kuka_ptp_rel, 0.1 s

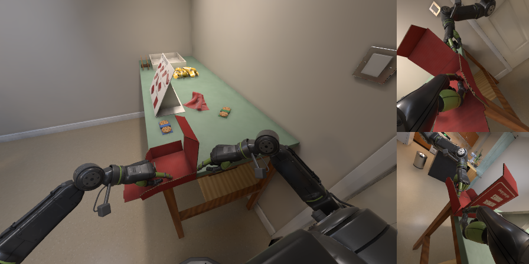R joints -1 44 8 130 76 -77 -25, 363 -221 897, 12 17 -98, 57 80 21, 0, tips 33 78 95, 29 111 122, 5 41 64, -10 37 59, -22 37 54. L joints 47 35 -58 103 83 -53 -43, 435 5 855, 14 -26 -95, 0 96 -27, 0, tips 32 -78 94, 29 -110 121, 5 -40 64, -9 -37 58, -22 -37 55. Torso joints 393. Base. Camera 98 -35 1371, 69 -30 -66, -40 -92 0

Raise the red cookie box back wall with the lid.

R: PTP_REL {A1 2.00, A2 0.46, A3 -1.41, A4 -1.60, A5 1.16, A6 -0.96, A7 -0.26}
R: SET_index({index_x 0.0, index_y -1.1, index_z 0.2})
L: PTP_REL {A1 0.16, A2 -0.21, A3 0.06, A4 -0.57, A5 0.29, A6 -0.11, A7 -0.42}
